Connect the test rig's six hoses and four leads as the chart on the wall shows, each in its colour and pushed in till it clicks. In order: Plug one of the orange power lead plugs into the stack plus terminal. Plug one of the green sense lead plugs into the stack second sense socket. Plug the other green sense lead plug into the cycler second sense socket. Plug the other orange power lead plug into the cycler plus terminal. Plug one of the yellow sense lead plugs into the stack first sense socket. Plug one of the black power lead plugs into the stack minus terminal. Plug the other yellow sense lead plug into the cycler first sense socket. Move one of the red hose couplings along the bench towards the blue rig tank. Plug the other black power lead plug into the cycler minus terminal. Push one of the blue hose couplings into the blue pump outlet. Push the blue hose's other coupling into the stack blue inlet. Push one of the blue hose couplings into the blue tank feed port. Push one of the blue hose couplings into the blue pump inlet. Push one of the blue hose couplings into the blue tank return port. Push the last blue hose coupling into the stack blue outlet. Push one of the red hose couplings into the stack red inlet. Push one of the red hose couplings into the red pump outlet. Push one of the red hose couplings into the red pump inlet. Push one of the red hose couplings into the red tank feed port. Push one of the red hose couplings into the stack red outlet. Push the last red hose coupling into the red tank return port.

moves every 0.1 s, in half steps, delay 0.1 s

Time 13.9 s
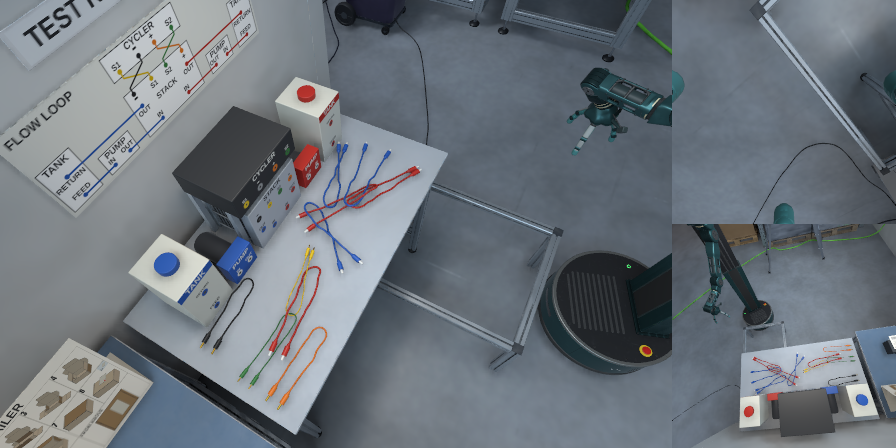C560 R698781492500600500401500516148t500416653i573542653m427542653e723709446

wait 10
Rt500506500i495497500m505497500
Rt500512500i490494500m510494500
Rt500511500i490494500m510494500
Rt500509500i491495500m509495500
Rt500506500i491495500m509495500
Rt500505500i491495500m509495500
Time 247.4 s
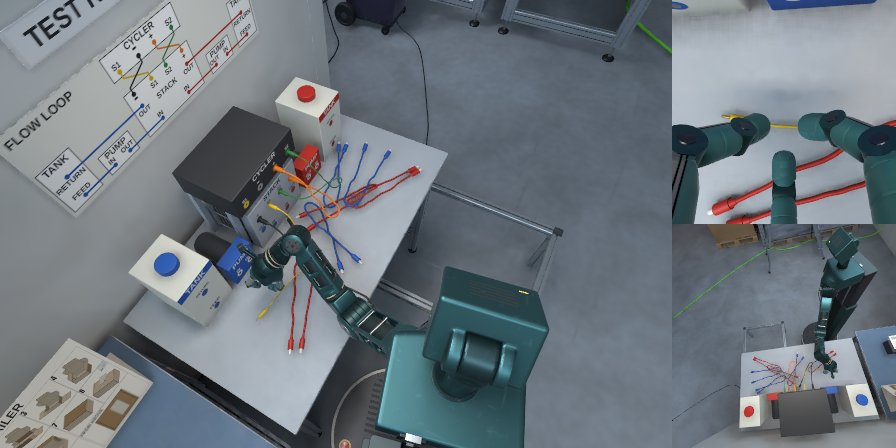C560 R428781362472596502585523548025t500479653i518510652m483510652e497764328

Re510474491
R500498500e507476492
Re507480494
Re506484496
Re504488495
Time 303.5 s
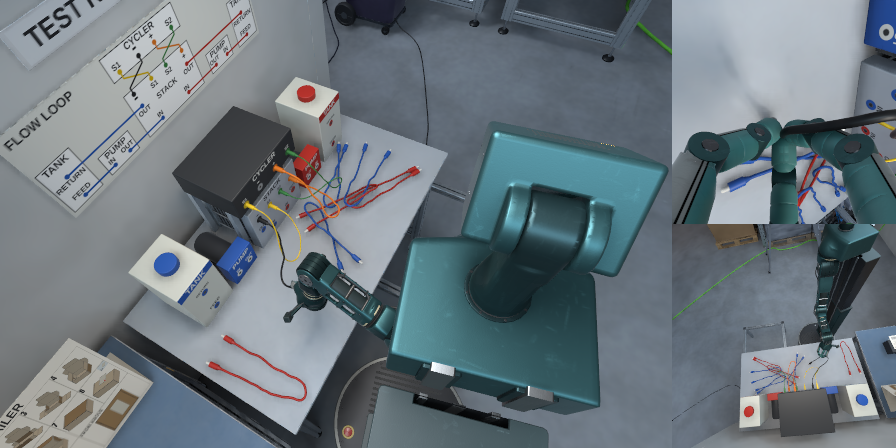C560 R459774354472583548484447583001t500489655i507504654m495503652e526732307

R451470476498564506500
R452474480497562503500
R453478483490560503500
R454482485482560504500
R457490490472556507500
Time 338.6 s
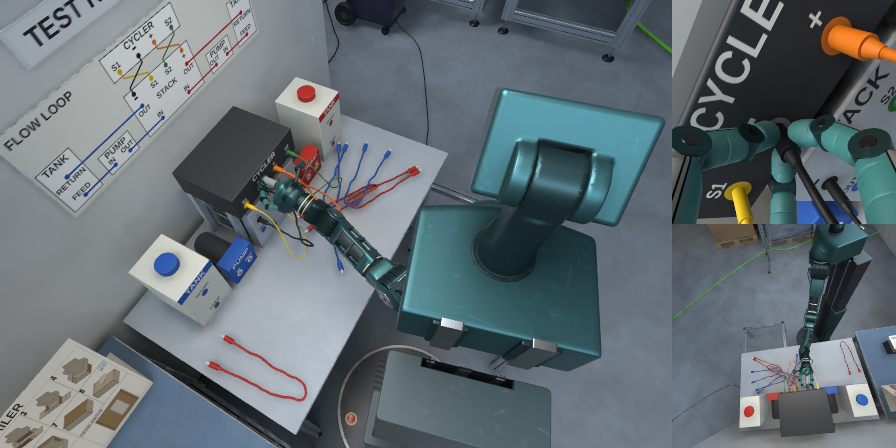C560 R431742419425539554535592482009t500487648i511506650m489506650e522727335

hold
hold
R503500499t500522486i468481472m532481472
R500500500t500517490i474485480m526485480
Rt500506497i490494495m510494495
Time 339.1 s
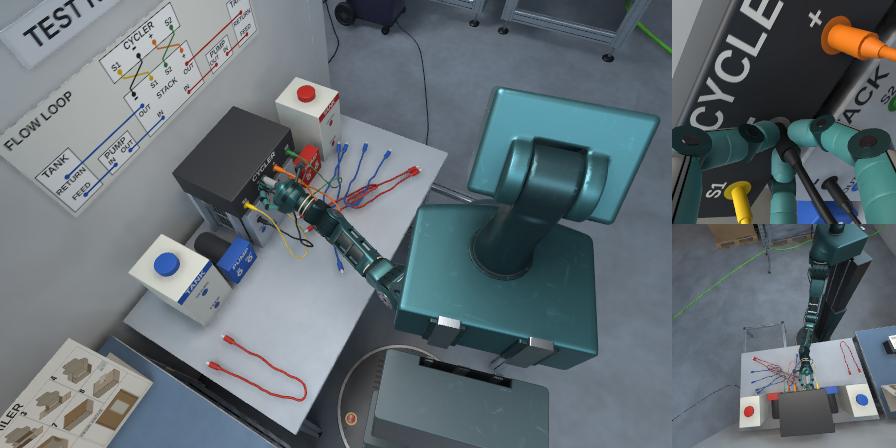C560 R431742419425539554535592483009t500487648i511506650m489506650e523727334

Rt500499500i501500500m500500501
R500500500t500499500m499501500
Rt500498499i501501499m499501499
Rt500499500m500500499
R501498498
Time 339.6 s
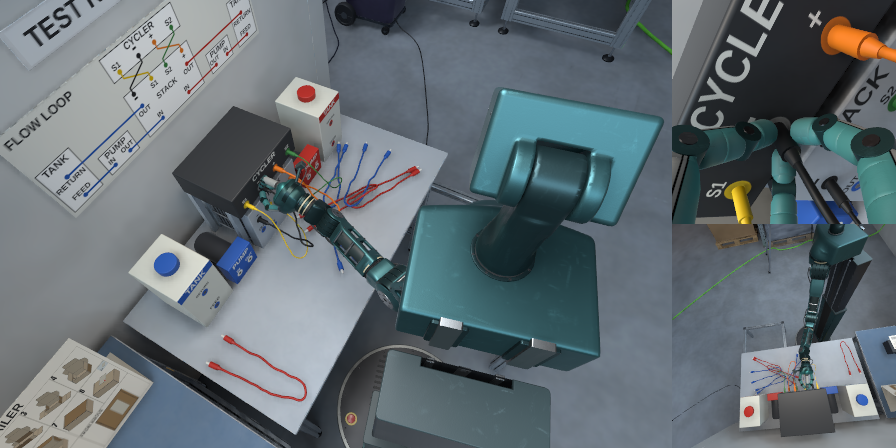C560 R431742419425539554535592483014t500485649i513507650m486508651e523727335

R516488491
R532476482
R546464474t500502500
R552460470
R548466475t500498501i503502501m498501500
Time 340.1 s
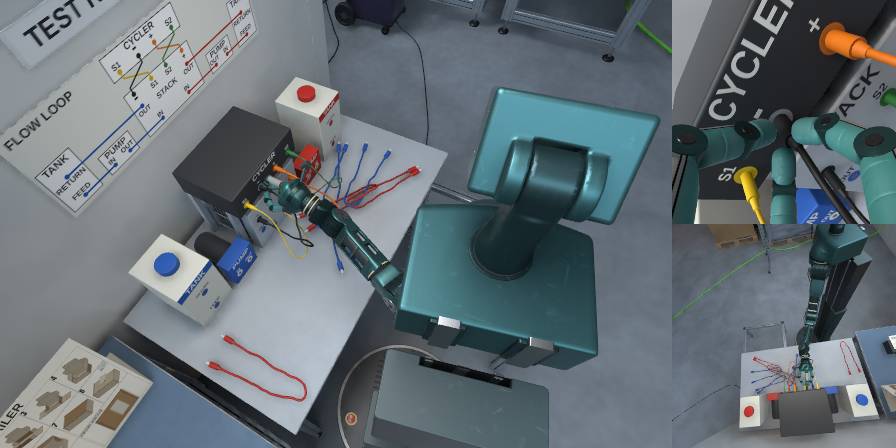C560 R437737416425539554535592483015t500485649i513508650m486508650e527730330

R535474481t500495502i504503502m496502501
R518486492t500494503i505503502m495503502
R505496498t500495503
hold
R498500499t500498501
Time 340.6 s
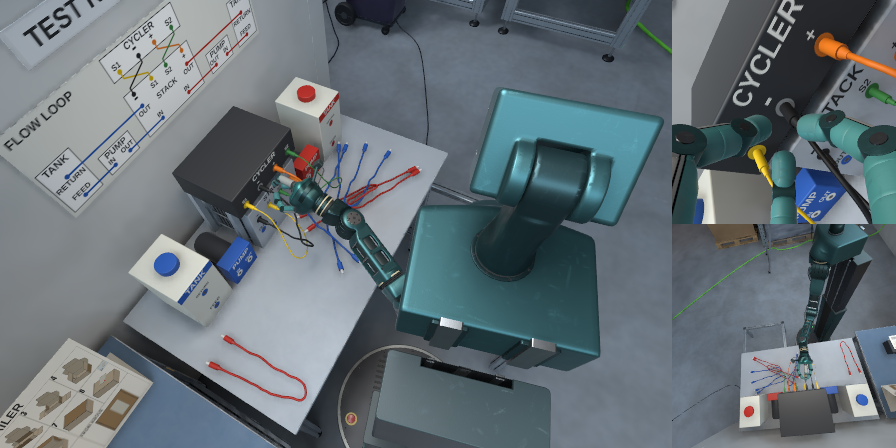C560 R445732412425539554535592483024t500480652i518510652m482510652e532732325

Ri501501501
Rt500499500
R503492497505500493500
R511480493514500484500
R519468490526500471500t500499500m499501500
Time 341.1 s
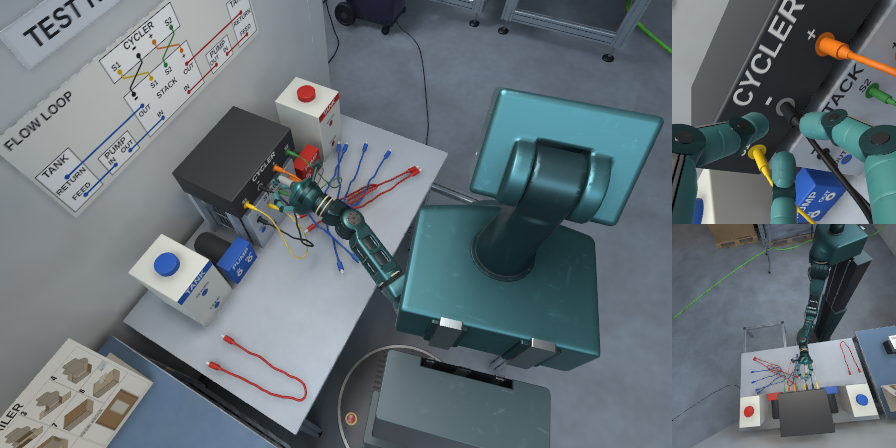C560 R445731412426539554536592484027t500478653i519511653m482511652e532732324

R526460486535500462500
R532456484543500458500
R534458483548500458500
R532462482551500459500
R530468483551498459500
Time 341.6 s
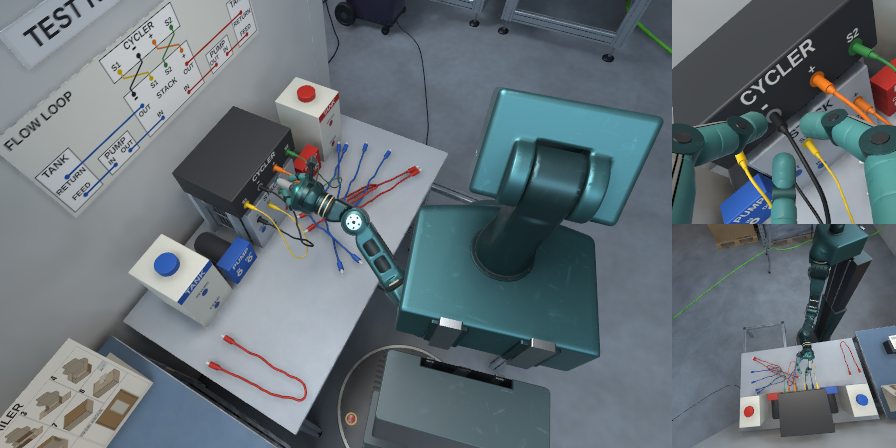C560 R452721408439541568564576512029t500477653i519511653m481511652e535733321

R527476484553498462500
R526484486553496462500
R525490486551494461500
R524494488551494461500
R521500489551492461500
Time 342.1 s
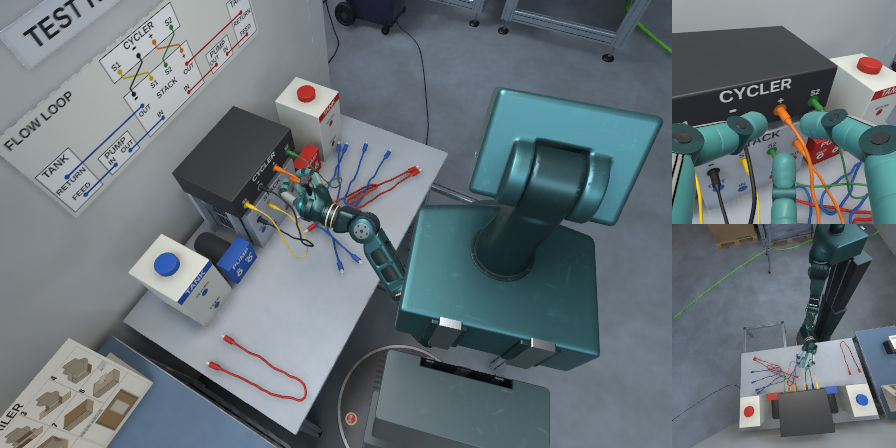C560 R459715405449524583584535542029t500477653i519511653m481511652e539734315

R521504489551490461500
R521504489549490461500
R521506489549488461500
R523508489549486461500
R523512489549484461500
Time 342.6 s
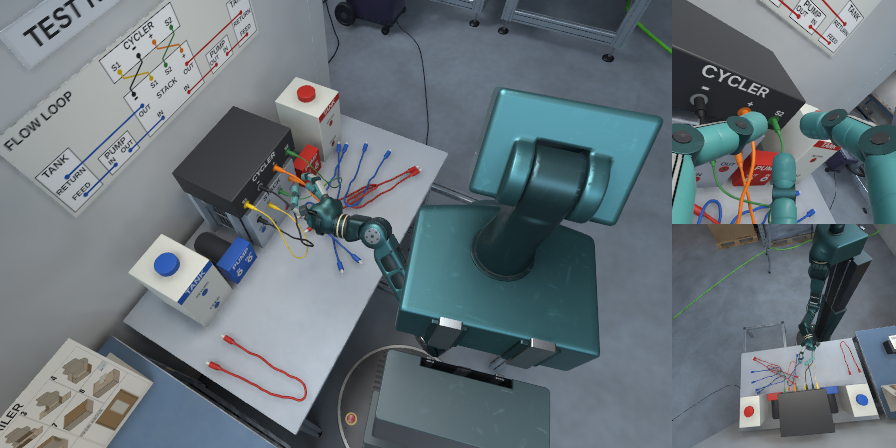C560 R465715402446503584583483554029t500477653i519511653m481511652e543734310

R521512491549484461500
R521514491549482461500
R521516491547482460500
R522518493545480459500
R522520493544478461500
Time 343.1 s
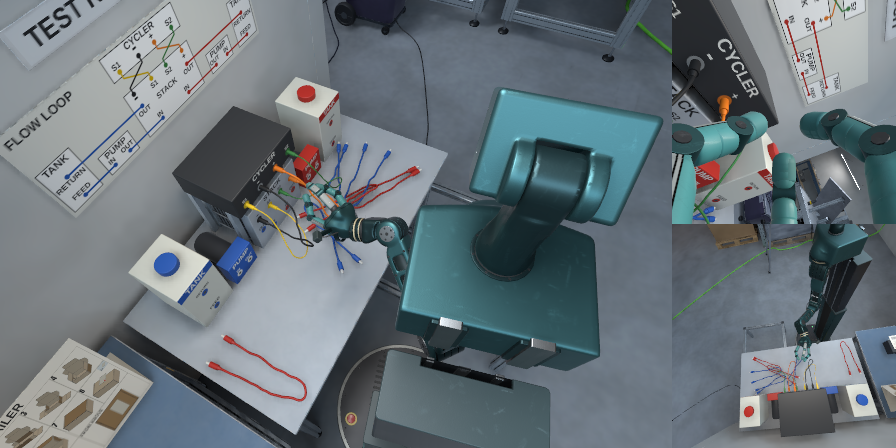C560 R471718399432490573559434546029t500477653i519511653m480511652e544734307

R522520493542476460500
R522522493543474458500
R521522495541472458500
R520524497541472458500
R520526497539470459500
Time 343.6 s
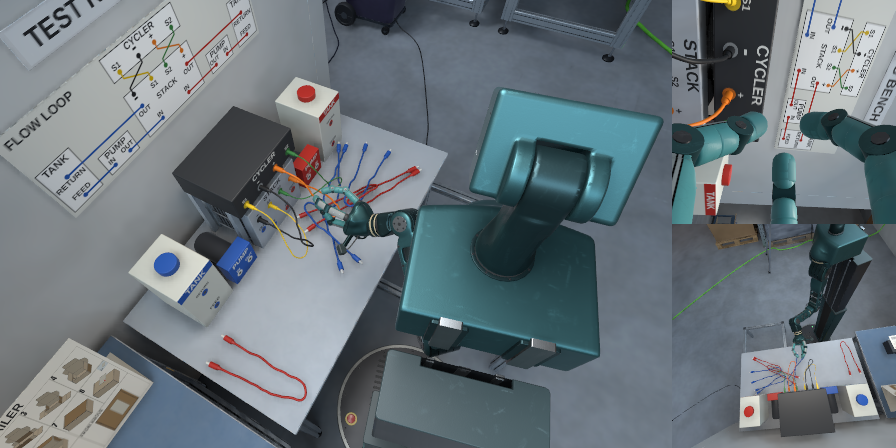C560 R476724396414493551521405522029t500477653i519511653m480511652e543734310

R521528495537468458500
R523528496535466458500
R522528498533466457500
R520530499533466457500
R518532498531464456500
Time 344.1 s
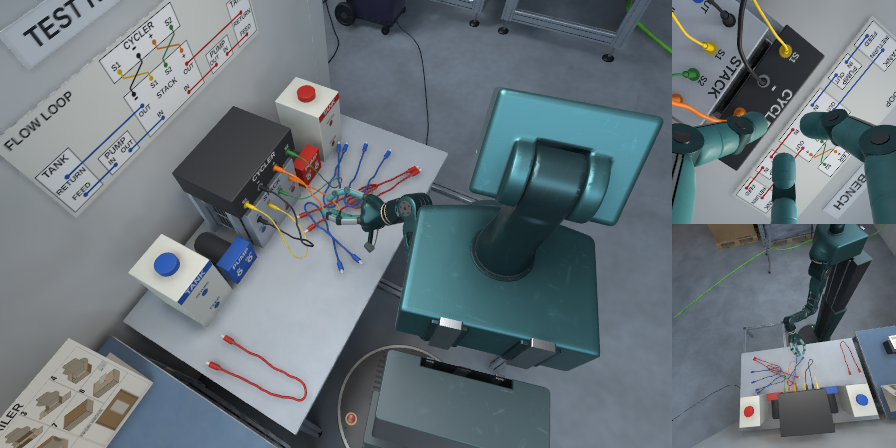C560 R481732394404515524482402489029t500477653i519511653m480511652e542733319

R518534498529462455500
R518536498527462455500
R516538497526462454500
R516538497524462453500
R516540497522462453500
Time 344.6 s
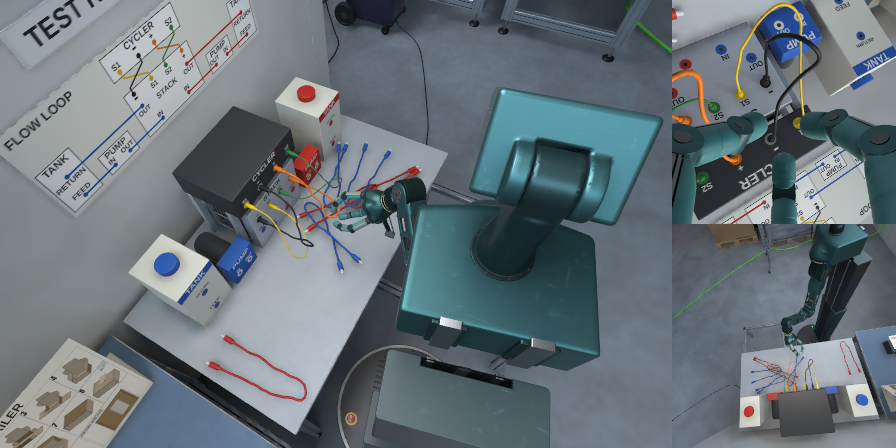C560 R487742393413549501456423454029t500477653i519511653m480511652e540732328

R513544499520462452500
R511548500518460451500
R511554500514460452500
R508560501510462450500
R506570502507464447500
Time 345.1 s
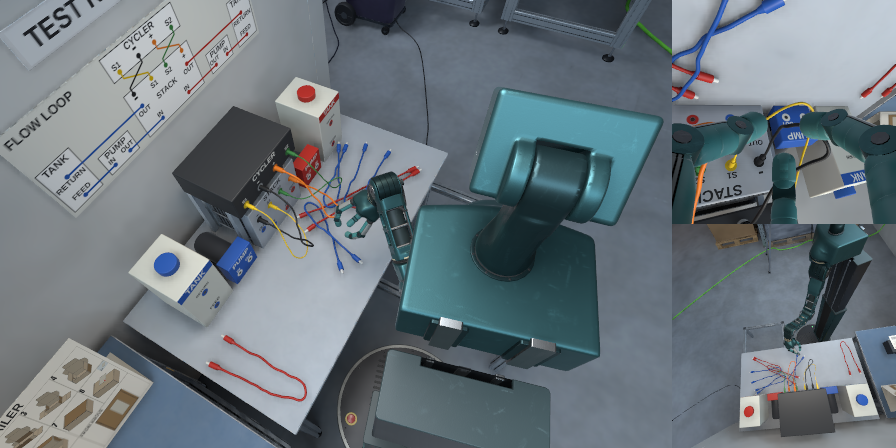C560 R491756393445582486451455425029t500477653i519511653m480511652e535730333

R500582504507464447500
R499590504507464447500
R497594503508466450500
R497584503508470456500
R497568501507478464500
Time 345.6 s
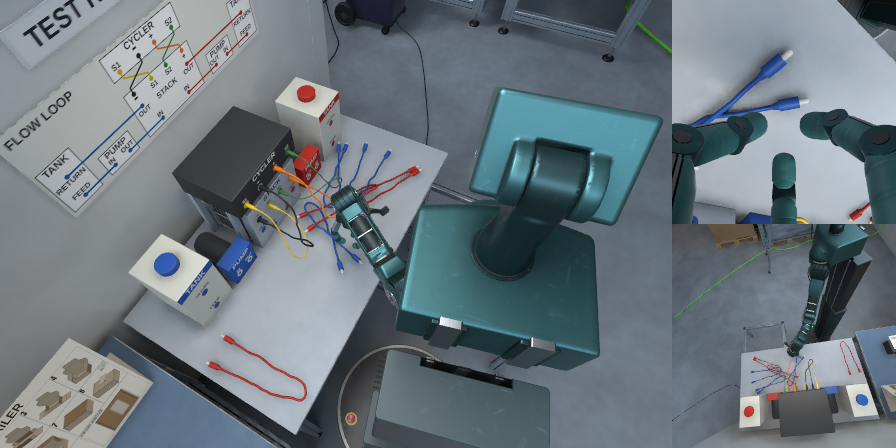C560 R493778393495598481464480409029t500477653i519511653m480511652e526728334

R497542501506486479500
R500520500
R500504500503500499500
hold
hold
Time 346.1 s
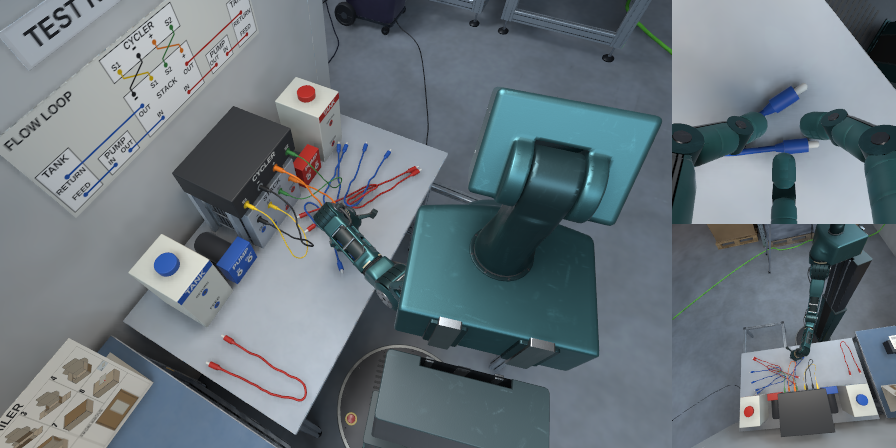C560 R493788394515598485472489405029t500477653i519511653m480511652e522727335

R507522494500498500500
R512546490
R515558488500498500500
R512558490499498502500
R507552494
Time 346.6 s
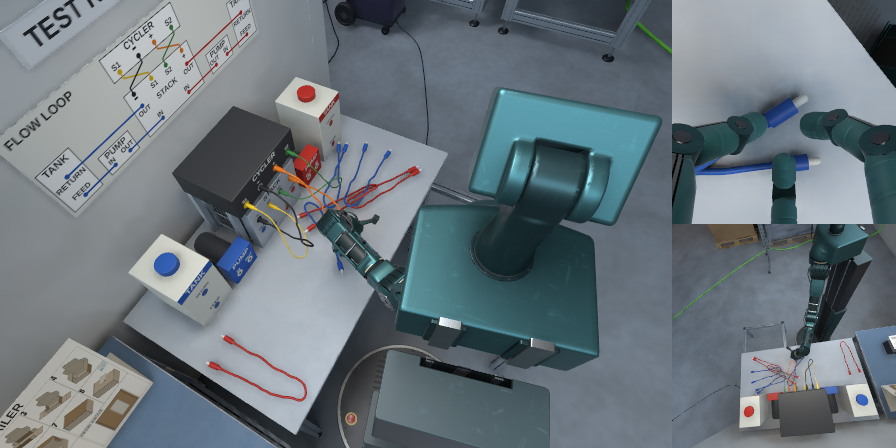C560 R495795392515598485473490404029t500477653i519511653m480511652e523728333

R503540497
R500522500
Rt500503500m502499500
R497508501500500500500t500505500i499499500m504498500
R497508503499500497500t500505500
